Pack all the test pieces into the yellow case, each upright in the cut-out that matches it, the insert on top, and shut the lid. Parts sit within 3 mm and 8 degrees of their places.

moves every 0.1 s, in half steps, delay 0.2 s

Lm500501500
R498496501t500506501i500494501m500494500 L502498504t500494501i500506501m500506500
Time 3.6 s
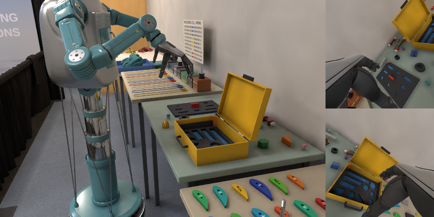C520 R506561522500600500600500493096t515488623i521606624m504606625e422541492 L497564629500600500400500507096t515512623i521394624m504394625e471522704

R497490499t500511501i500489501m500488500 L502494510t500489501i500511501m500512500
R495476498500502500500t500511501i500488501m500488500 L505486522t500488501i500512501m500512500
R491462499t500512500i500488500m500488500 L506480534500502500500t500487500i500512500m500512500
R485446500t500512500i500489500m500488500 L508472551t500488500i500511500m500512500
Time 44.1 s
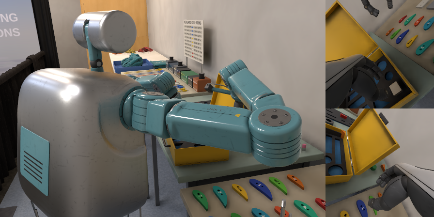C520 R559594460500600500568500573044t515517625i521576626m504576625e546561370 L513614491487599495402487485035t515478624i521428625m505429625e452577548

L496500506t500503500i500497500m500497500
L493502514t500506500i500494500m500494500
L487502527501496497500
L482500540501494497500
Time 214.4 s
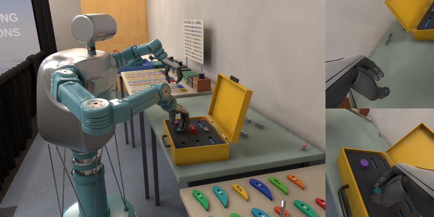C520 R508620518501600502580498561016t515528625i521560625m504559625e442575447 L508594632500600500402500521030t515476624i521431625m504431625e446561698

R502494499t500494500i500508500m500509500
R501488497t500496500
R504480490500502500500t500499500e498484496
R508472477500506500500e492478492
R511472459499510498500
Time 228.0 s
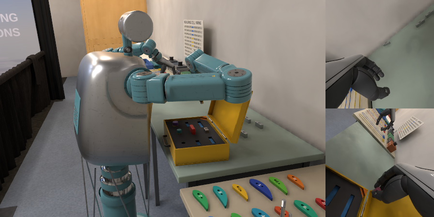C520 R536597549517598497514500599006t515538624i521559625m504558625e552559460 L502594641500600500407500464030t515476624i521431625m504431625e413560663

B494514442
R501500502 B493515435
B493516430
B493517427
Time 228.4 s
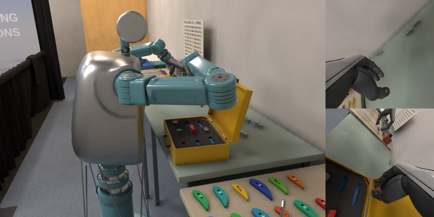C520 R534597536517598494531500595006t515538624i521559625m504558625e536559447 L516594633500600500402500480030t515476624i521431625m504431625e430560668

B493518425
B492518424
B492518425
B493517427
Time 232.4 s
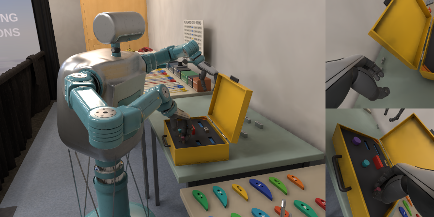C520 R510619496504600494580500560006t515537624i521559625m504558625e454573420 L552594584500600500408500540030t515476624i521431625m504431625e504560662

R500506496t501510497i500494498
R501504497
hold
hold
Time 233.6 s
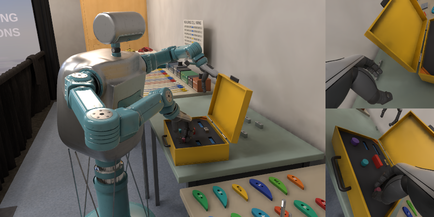C520 R510620495502600499580499560009t515536625i522561625m503559625e452574418 L554597581498600497412500547057t515489624i521417625m504417625e506560661

R502486499t500497500m500502500 L563542485483524511500
R503480497500504500500i500499500 L568554476481526512500
R503476492500510500500 L569562467483530511500
R500478485500516500500t501499500m501500500 L562564455487532510500
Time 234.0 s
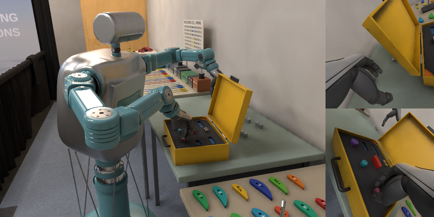C520 R510618495502600499580499560015t514533625i522563625m503562625e452573418 L565605577489599488422499562058t515490624i521417625m504417625e509562659

R498484475500520500500i500500501 L551558445488532507500
R491486458500524500500 L541546431490532506500
R483486444501528502500 L535534421493534505500e568520414
R476482430501534502500 L526524411496534506500
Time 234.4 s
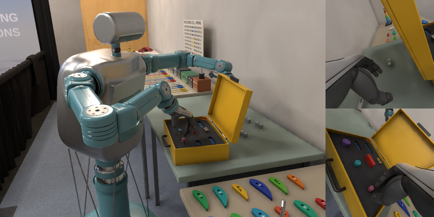C520 R510614491501600499587499549016t515531625i522562625m504562625e450571417 L576618567477596482438500579058t515490624i521417625m504417625e522566648

R467480420501536502500 L523516408496532506500
R461478415501536502500 L517514415498530505500
R460474413501536502500 L513514426500526504500
R459472417501536502500 L508514440499520503500
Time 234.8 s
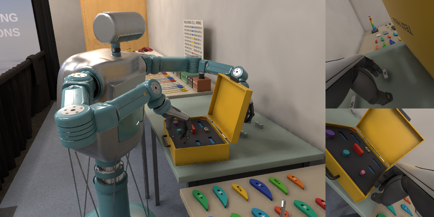C520 R504610475500600500596500527016t515531625i522562626m504562625e437568412 L582623548468594485459501591058t515490624i521417625m504417625e535571628

R461470421501536502500 L505518455499514503500
R462468425500536500500 L503518475500508500500
R464468424500534500500 L500516489
R464468424500534500500
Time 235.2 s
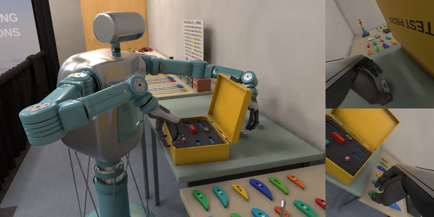C520 R496604458500600501600500500016t515531625i522562626m504562625e418564410 L583626537464593489473500596058t515490624i521417625m504417625e541574610

R465470421500534500500 L500502500500500500500
R470474426500532500500
R474480433498526501500
R481486449499522503500
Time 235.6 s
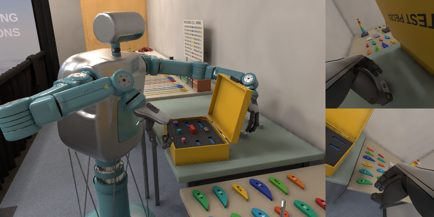C520 R488597441501600501597500475016t515531625i522562626m504562625e402561412 L583627536464593490473500596058t515490624i521417625m504417625e541575608

R488490466498516501500
R493494479498512501500
R497498488
R500500496500504500500
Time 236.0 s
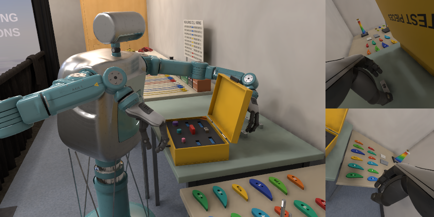C520 R485595432500600500592500462016t515531625i522562626m504562625e395560414 L583627536464593490473500596058t515490624i521417625m504417625e541575608

hold
hold
hold
hold
hold
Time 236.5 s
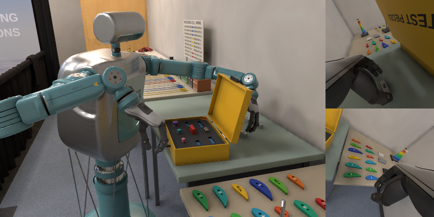C520 R485594431500600500591500459016t515531625i522562626m504562625e395560414 L583627536464593490473500596058t515490624i521417625m504417625e541575608

L499500498
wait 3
L501510497500498500500t500494500i500505500m500505500
L501522497
L501528497500498500500t500494500i500505500m500505500
L501528497t500496500i500505500m500505500
L500522500t500496500i500505500m500505500
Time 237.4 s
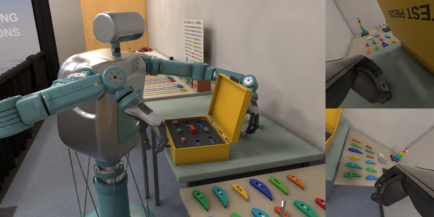C520 R484595431500600500591500459016t515531625i522562626m504562625e395560414 L583629535464593489472500596051t515486624i521421625m504420625e541576608

L501516502i500505500m500505500e500500496
Lt500496500i500505500m500504500e501496497
Lt500496500i500505500m500504500
Lt500501500i500502500m500504500
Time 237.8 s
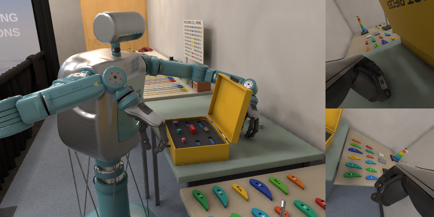C520 R485594431500600500591500459016t515531625i522562626m504562625e395560414 L583635535464593489472500596040t515481624i521427625m504427625e540578607

Lt500498500m500501500
Lt500491499i500505499m500501500
Lt501484497i499509498m500502499
Lt501483497i499510498m500504499
Lt501483496i499512497m500506498
hold
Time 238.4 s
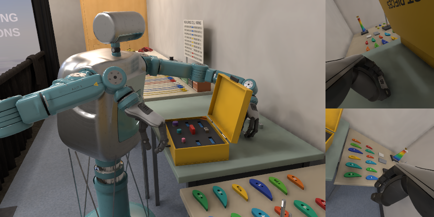C520 R484595431500600500591500459016t515531625i522562626m504562625e395560414 L583634535464593489472500596036t515480624i521429625m504428625e540578607

L500496500
L501490502
L500482511
L495472526500502500500
L490466543500504500500
L486466560497506499500
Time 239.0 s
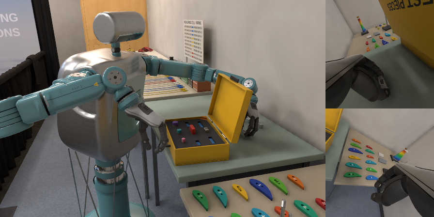C520 R485595431500600500591500459016t515531625i522562626m504562625e395560414 L583633536464593489472500596035t515479624i521429625m504429625e540577608

L479466576497508499500
L470466590497510499500
L462466596497508499500
L454468594497506499500e459480588
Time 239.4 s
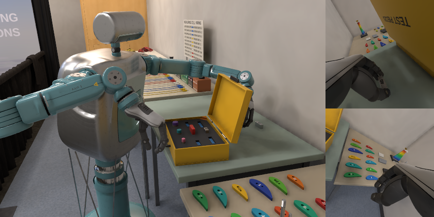C520 R485595431500600500591500459016t515531625i522562626m504562625e395560414 L580626548465593490476502597035t515479624i521429625m504429625e538574620

L446468589497506499500e450476588
L437466582e442476585
L424462568499500498500e432478582
L413460551499496498500e422474579
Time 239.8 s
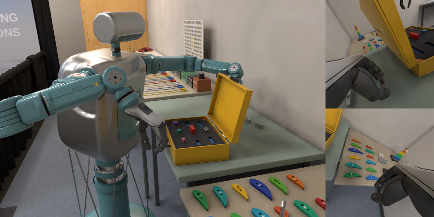C520 R485595431500600500591500459016t515531625i522562626m504562625e395560414 L571619568466594490481504598035t515479624i521429625m504429625e529570640

L404462531499494498500
L399464507500492500500
L399466481502492499500
L405470457501492497500
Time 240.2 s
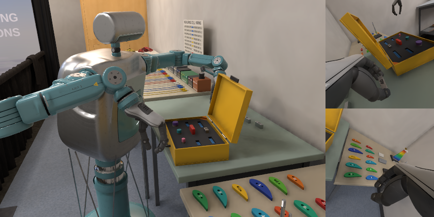C520 R484595431500600500591500459016t515531625i522562626m504562625e395560414 L553611580469594488479505598035t515479624i521429625m504429625e513565656

L416476437500494496500
L429480421500496496500
L445484408500500496500
L462488397501502497500
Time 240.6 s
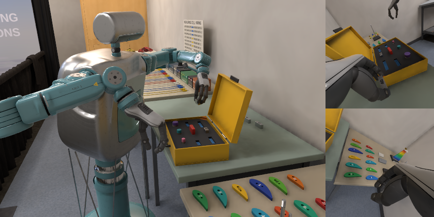C520 R484594431500600500591500459016t515531625i522562626m504562625e395560414 L533605572472595488473504596035t515479624i521429625m504429625e504562662

L481490391501502497500e594506423
L498492390501502497500
L516492392502504499500
L530492395501504502500
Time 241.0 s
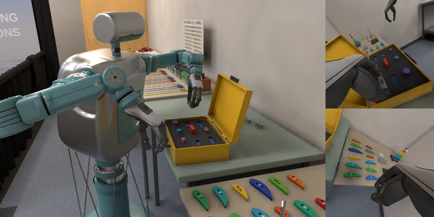C520 R485594431500600500591500459016t515531625i522562626m504562625e395560414 L525602551475596490474504596035t515479624i521429625m504429625e520564650

L540492397500506500500
L545492399500506500500
L546492406500506500500
L540490414500506500500e526492411
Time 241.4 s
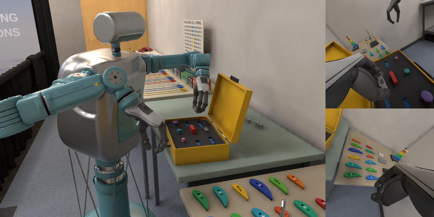C520 R485595431500600500591500459016t515531625i522562626m504562625e395560414 L530601528474596492477502597035t515479624i521429625m504429625e536565628

L531490429497506499500e517490426
L519490442497504497500
L507490460497504497500
L497490477497502497500
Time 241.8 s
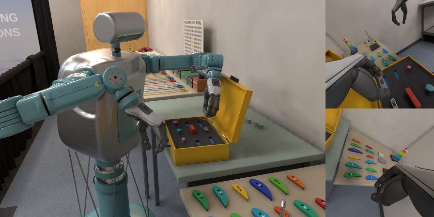C520 R485595431500600500591500459016t515531625i522562626m504562625e395560414 L537599510474596493482502598035t515479624i521429625m504429625e542564609

L494494490
hold
L498500501499500498500
hold
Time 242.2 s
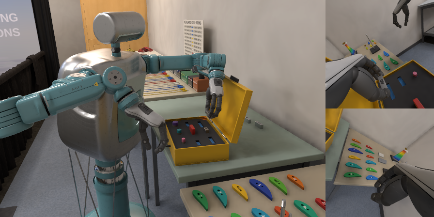C520 R485594431500600500591500459016t515531625i522562626m504562625e395560414 L538597504475596492484504599035t515479624i521429625m504429625e543563603

L500498500
hold
hold
B497503499
B488511499
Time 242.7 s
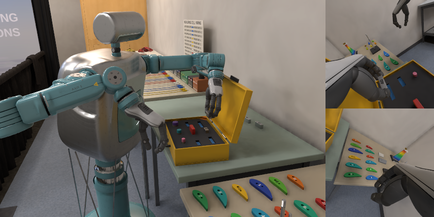C520 R485595431500600500591500459016t515531625i522562626m504562625e395560414 L537597504476597492484504599035t515479624i521429625m504429625e543563603

B476522500
B467530500
B464533500
B466532500
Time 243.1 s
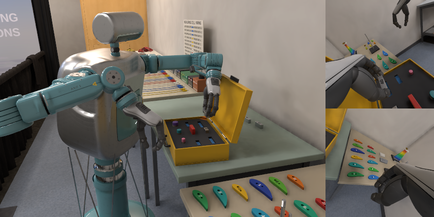C520 R482595436500600501591500459016t515531625i522562626m504562625e392560421 L535597510475597492484504599035t515479624i521429625m504429625e540563609

B473525500
B483515500
hold
hold
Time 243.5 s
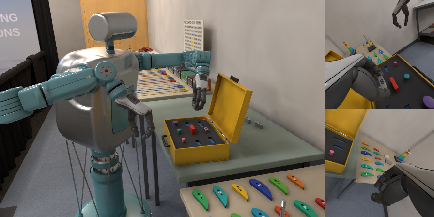C520 R473594456500600500591500459016t515531625i522562626m504562625e384560439 L526597529476597492484505599035t515479624i521429625m504429625e532563628

hold
hold
L499498503
hold
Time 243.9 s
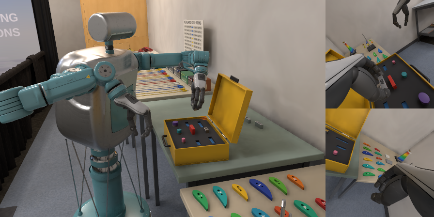C520 R473595457500600500591500459016t515531625i522562626m504562625e383560441 L526597530476597492484504599035t515479624i521429625m504429625e531563630

hold
hold
L500502494
L500506485
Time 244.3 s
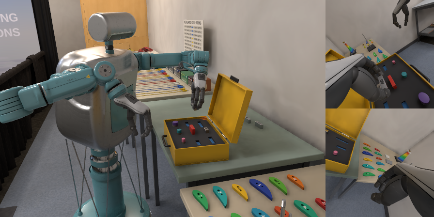C520 R473595457500600500591500459016t515531625i522562626m504562625e383560441 L526597530476597492484504599035t515479624i521429625m504429625e531563630

L499512472
L498518460500502500500
L499526444499502498500
L500534433498502496500
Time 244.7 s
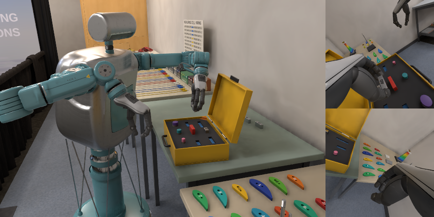C520 R473595457500600500591500459016t515531625i522562626m504562625e383560441 L526598527476597492484504599035t515479624i521429625m504429625e531564627

L501540419498502496500
L500542411498502496500
L498534412e481510413
L498524421499502498500e478504420
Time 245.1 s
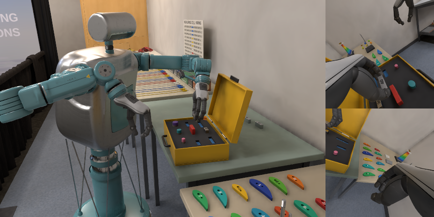C520 R473594457500600500591500459016t515531625i522562626m504562625e383560441 L526605514477597492486505599035t515479624i521429625m504429625e531567613

L498524438
L500530457499500498500
L502524478
L501516491
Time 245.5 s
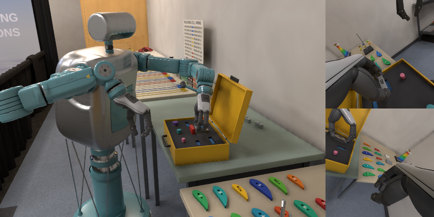C520 R473595457500600500591500459016t515531625i522562626m504562625e383560441 L525612497477597493488505599035t515479624i521429625m504429625e526570596

L499508498
hold
L500500500
hold
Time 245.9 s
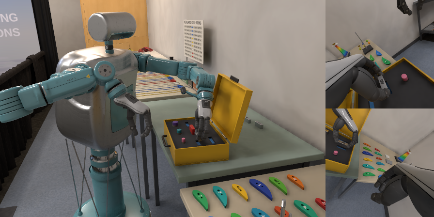C520 R473595457500600500591500459016t515531625i522562626m504562625e383560441 L525616494478597492488505599035t515479624i521429625m504429625e525572593

hold
L502508499497498503500
L502516499496496506500
L502516499496498506500t502484497
L502510499
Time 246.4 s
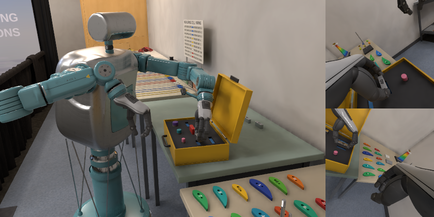C520 R473595457500600500591500459016t515531625i522562626m504562625e383560441 L525617494477597491487506599035t515479624i521429625m504429625e525573593

L500506504
L499502509502500499500
L500502506506500500500
L500504500511498500500
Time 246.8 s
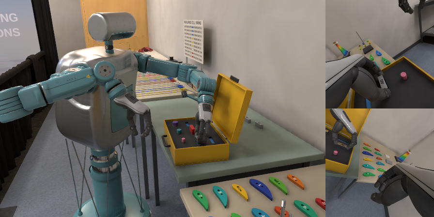C520 R473595457500600500591500459016t515531625i522562626m504562625e383560441 L525619494475596489486507599035t515479624i521429625m504429625e525575594

L496504495509498501500
L494502496503500503500
L497502497499500509500
L502502499498500516500
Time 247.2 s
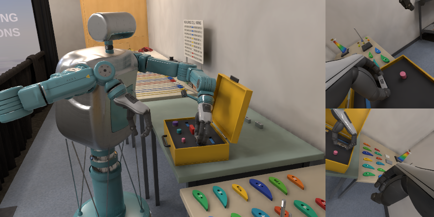C520 R473595457500600500591500459016t515531625i522562626m504562625e383560441 L525619494475597494485502599035t515479624i521429625m504429625e524574592

L504504500498500520500
L506504500498500520500
L506504500497500514500
L504504500
